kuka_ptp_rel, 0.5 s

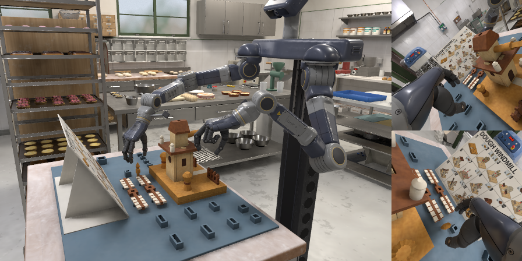R joints 27 77 -94 54 83 -42 -2, 677 -130 1001, 0 0 -100, 87 50 0, 71, tips 15 4 125, 24 90 125, 7 90 125, -10 40 66, -21 39 59. L joints 56 36 -58 113 41 -72 -2, 522 172 1110, 28 -13 -95, -86 40 -31, 48, tips 15 -15 124, 24 -78 125, 6 -78 125, -10 -40 66, -21 -39 60. Torso joints 707. Base. Camera 998 977 1448, -45 -85 -28, -88 47 1

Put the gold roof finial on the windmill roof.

R: PTP_REL {A1 -1.46, A2 -4.29, A3 -0.26, A4 -4.18, A5 0.01, A6 3.27, A7 -3.97}
R: GRIP(46.4)
R: SET_thumb({thumb_x 0.0, thumb_y 13.8, thumb_z 0.0})
R: SET_index({index_x 0.0, index_y -12.6, index_z 0.0})
R: SET_middle({middle_x -0.6, middle_y -12.5, middle_z 0.0})
L: PTP_REL {A1 -0.01, A2 0.00, A3 0.00, A4 -0.05, A5 0.01, A6 0.03, A7 -0.02}
L: GRIP(47.4)
